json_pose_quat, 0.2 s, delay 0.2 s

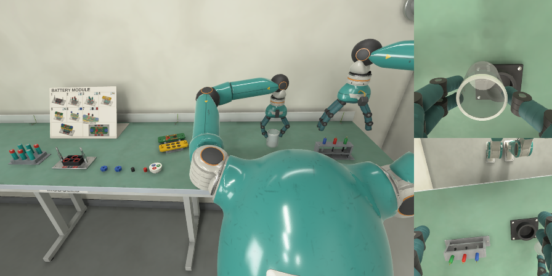R 316 -195 271, 0 0 -100, 0 100 0, 126, tips 0 -75 146, 12 74 147, -12 74 147. L 505 4 125, 0 0 -100, 0 -100 0, 46, tips 0 32 145, 12 -31 146, -12 -31 147. Camera -411 143 645, 84 16 -51, 15 -99 -5
{"right": {"position": [0.316, -0.195, 0.271], "rotation": [0.000, 0.000, 1.000, 0.000], "gripper": 0.126, "thumb": [0.000, -0.075, 0.146], "index": [0.012, 0.074, 0.147], "middle": [-0.012, 0.074, 0.147]}, "left": {"position": [0.505, 0.004, 0.125], "rotation": [0.001, -1.000, 0.000, -0.002], "gripper": 0.046, "thumb": [0.000, 0.032, 0.145], "index": [0.012, -0.031, 0.146], "middle": [-0.012, -0.031, 0.147]}}

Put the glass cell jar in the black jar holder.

{"left": {"position": [0.472, -0.033, 0.122], "rotation": [0.000, -1.000, 0.000, 0.000], "gripper": 0.031, "thumb": [0.000, 0.014, 0.141], "index": [0.012, -0.017, 0.143], "middle": [-0.012, -0.017, 0.143]}}
